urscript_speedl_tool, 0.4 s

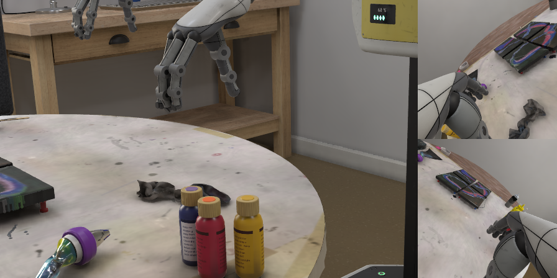R -218 145 1451, 0 100 0, -78 0 -62, 104, tips 9 -10 133, 25 112 135, 7 113 135, -11 113 131. L -23 190 942, -1 100 -1, 77 1 64, 102, tips 9 8 134, 25 -111 135, 7 -110 135, -12 -111 131. Camera 357, -1 26 96, 100 5 0

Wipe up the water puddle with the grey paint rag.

speedl(in_tool([0.000, 0.000, 0.000, 0.00, 0.00, 0.00]), a=5) # right
rq_move(0) # right
set_thumb([0.000, 0.000, 0.000]) # right
set_index([0.000, 0.000, 0.000]) # right
set_middle([0.000, 0.000, 0.000]) # right
set_ring([0.000, 0.000, 0.000]) # right
speedl(in_tool([-0.107, 0.070, -0.076, -0.01, 0.00, 0.04]), a=5) # left
rq_move(1) # left
set_thumb([-0.001, 0.004, -0.003]) # left
set_index([0.000, -0.003, -0.003]) # left
set_middle([0.000, -0.004, 0.000]) # left
set_ring([0.000, -0.006, 0.000]) # left
